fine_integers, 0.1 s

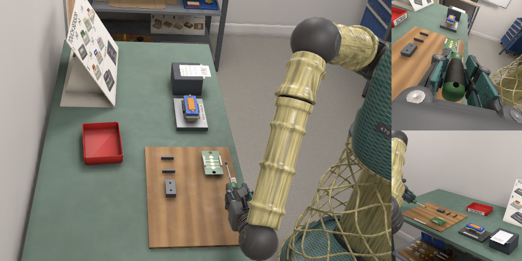R 710 -98 128, -50 -79 -35, -84 54 0, 30. Base. Camera 1421 475 1066, -53 -57 -63, -78 62 10
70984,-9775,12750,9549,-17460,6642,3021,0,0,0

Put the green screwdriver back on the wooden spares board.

71005,-9788,10625,9545,-17436,6651,2072,-5,0,-3
